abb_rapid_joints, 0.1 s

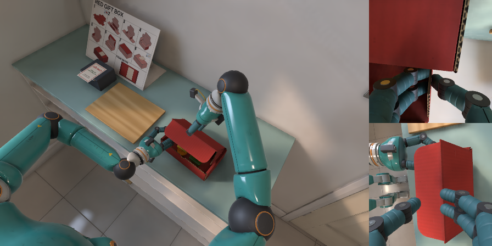R joints 109 31 -48 59 94 -104 58, 569 1 1051, -11 28 -95, 99 -5 -12, 26, tips 0 -22 145, 12 21 146, -12 21 147. L joints 69 50 -73 121 -23 -81 8, 583 107 920, 99 -6 -13, 5 100 -6, 0, tips 0 7 145, 12 -7 146, -12 -6 147. Torso joints 432. Base. Camera 216 -170 1645, 49 29 -82, 59 -80 7
T_ROB_R: MoveAbsJ [108.6,31.3,-48.4,58.9,93.8,-103.7,57.7], vmax, fine, tool0;
T_ROB_R: g_MoveTo 25.6;
T_ROB_R: Set_thumb [0.0,-21.8,145.2];
T_ROB_R: Set_index [11.5,20.9,146.3];
T_ROB_R: Set_middle [-11.5,20.8,146.7];
T_ROB_L: MoveAbsJ [69.0,50.4,-72.6,120.8,-23.5,-81.0,8.2], vmax, fine, tool0;
T_ROB_L: g_MoveTo 0.0;
T_ROB_L: Set_thumb [0.0,6.8,144.7];
T_ROB_L: Set_index [11.5,-6.6,146.1];
T_ROB_L: Set_middle [-11.5,-6.4,146.8];
Set_torso [431.6];
Set_base [0.0,0.0,0.0];

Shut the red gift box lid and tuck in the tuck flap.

T_ROB_R: MoveAbsJ [108.5,29.7,-48.8,58.0,93.0,-102.8,57.8], vmax, fine, tool0;
T_ROB_R: g_MoveTo 39.2;
T_ROB_R: Set_thumb [0.0,-31.8,145.2];
T_ROB_R: Set_index [11.5,30.9,146.3];
T_ROB_R: Set_middle [-11.5,30.8,146.7];
T_ROB_L: MoveAbsJ [69.0,50.4,-72.6,120.6,-23.3,-80.8,8.3], vmax, fine, tool0;
T_ROB_L: Set_thumb [0.0,-21.2,126.6];
T_ROB_L: Set_index [11.5,16.1,133.3];
T_ROB_L: Set_middle [-11.5,20.5,130.9];
Set_base [0.2,0.2,0.0];
